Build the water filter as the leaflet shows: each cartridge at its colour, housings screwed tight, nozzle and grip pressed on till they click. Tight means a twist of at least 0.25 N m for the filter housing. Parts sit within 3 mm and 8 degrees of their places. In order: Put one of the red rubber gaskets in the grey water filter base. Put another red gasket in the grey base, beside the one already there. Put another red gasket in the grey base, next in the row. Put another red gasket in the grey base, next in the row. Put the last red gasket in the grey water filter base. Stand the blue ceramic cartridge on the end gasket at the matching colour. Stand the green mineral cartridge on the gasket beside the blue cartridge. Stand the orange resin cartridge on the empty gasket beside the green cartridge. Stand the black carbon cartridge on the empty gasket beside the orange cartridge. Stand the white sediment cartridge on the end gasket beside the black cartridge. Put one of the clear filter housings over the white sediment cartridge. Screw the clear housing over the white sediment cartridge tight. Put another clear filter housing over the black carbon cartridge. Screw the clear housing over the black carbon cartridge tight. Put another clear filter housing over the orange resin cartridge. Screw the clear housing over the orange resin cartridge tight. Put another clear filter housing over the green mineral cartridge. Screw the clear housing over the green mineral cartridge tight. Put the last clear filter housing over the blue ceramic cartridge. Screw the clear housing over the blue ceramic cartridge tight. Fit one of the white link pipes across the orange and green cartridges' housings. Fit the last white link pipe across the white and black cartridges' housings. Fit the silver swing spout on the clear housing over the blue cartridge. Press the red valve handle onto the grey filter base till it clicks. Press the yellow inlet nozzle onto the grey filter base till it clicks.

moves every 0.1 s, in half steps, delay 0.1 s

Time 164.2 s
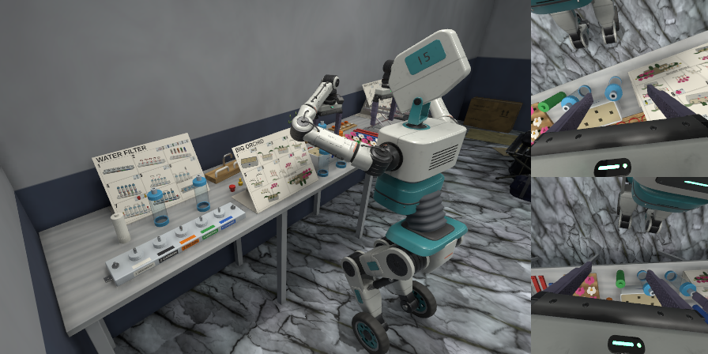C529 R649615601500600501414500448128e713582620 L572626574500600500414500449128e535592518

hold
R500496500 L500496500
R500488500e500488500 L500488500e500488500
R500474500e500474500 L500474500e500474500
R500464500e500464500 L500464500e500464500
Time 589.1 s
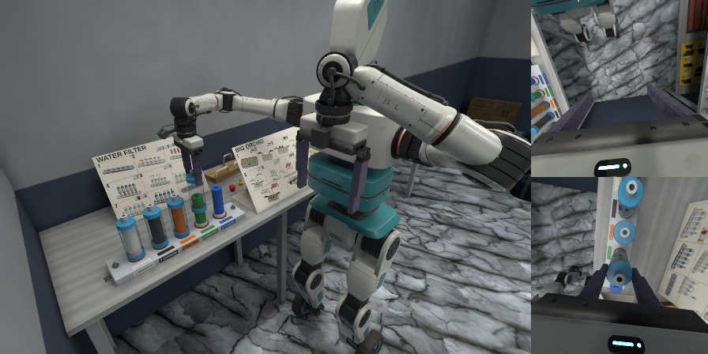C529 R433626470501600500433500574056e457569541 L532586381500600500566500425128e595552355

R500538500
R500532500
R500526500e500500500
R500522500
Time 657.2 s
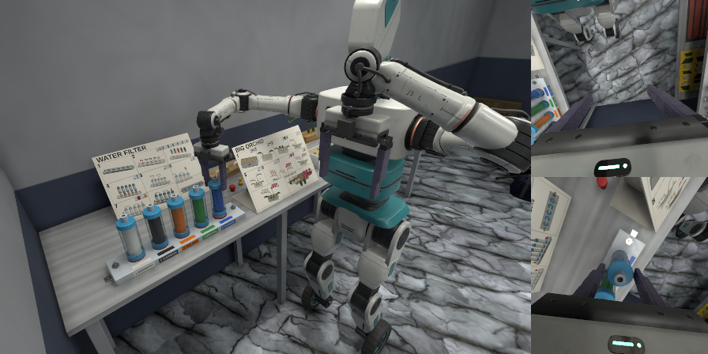C529 R450639486500600500589500454065e473573556 L548586394500600500566500425128e610551368

R500500500500500500497
hold
R500500500500500500497
hold
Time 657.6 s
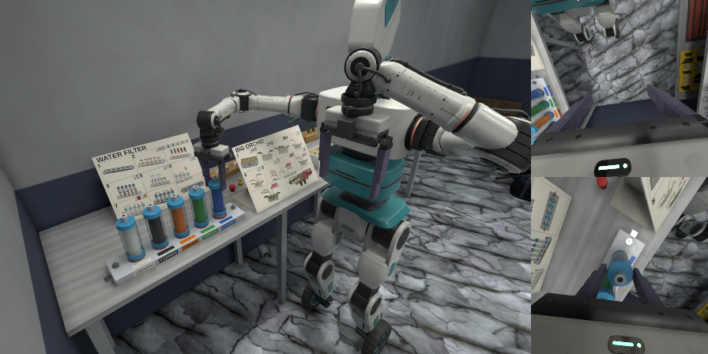C529 R450639486500600500589500454059e473573556 L548586394500600500566500425128e610551368

R500500500500500500497
hold
R498500500500500500497
hold
R498500500500500500497
R498500502500500500497
R498500502500500500497
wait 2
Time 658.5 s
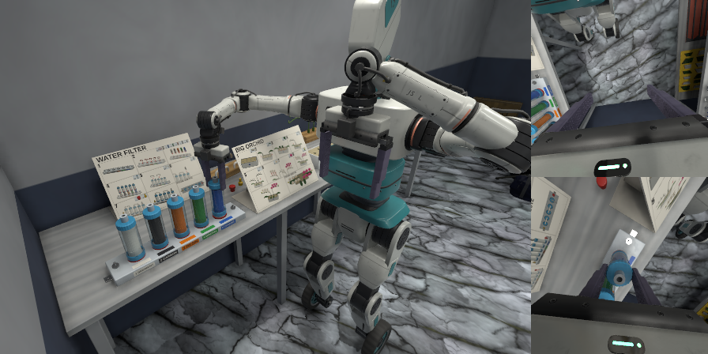C529 R450639485500600499589500454056e473573556 L548586394500600500566500425128e610551368

R498502500500514500500
R498504500500526500500
R498504502500526500500
R498504502500526500500
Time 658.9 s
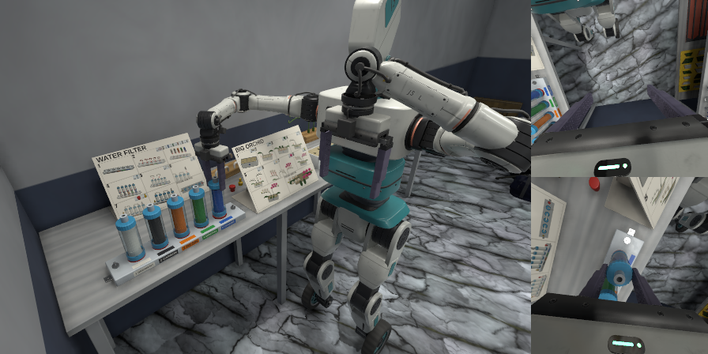C529 R450639485500600499582500442056e473573556 L548586394500600500566500425128e610551368

R498504502500546500500e500494500
R498504502500570500500e500494498
R498504502500586500500e500498500
R498504502500594500500
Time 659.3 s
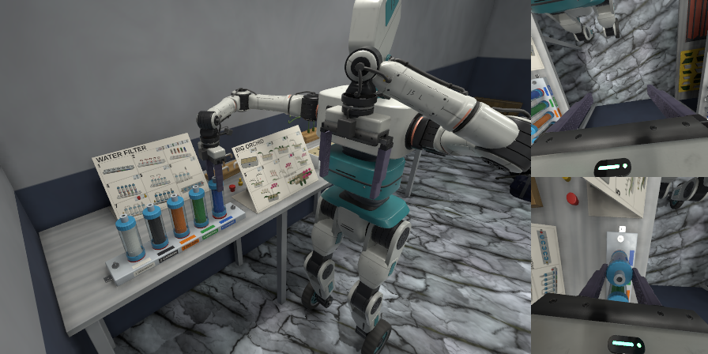C529 R450639485499600500546500411056e473572556 L548586394500600500566500425128e610550368

R498504502500598500500
R498504502500598500500
R498504502500598500500
R498504502500598500500
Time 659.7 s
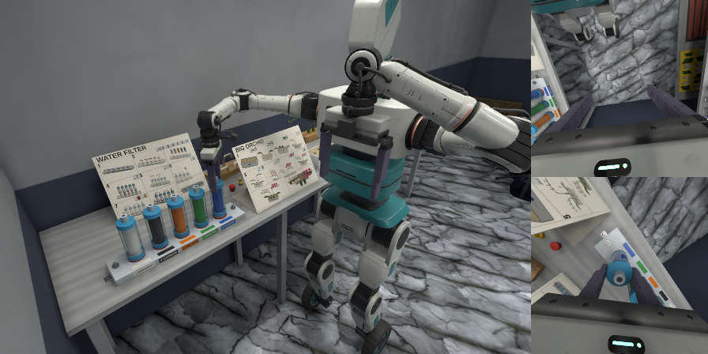C529 R450639485499600500474500403056e473572557 L548586394500600500566500425128e610550368

R498504502500596500500e500494500 Le500500502
R498504502500596500500
R498504502500598500500
R498504502500598500500
